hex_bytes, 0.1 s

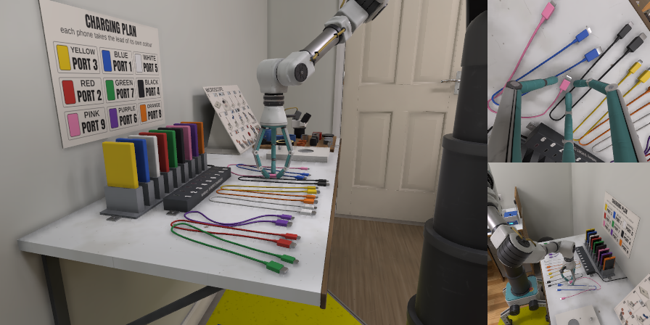R 84 272 916, 0 100 0, -10 0 -100, 33, tips 0 -33 200, 15 9 199, -16 9 199. Base. Camera 286, 0 25 97, 100 2 0

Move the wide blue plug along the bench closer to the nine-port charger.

800800800800800800DD2800800800800800800800800800800800800
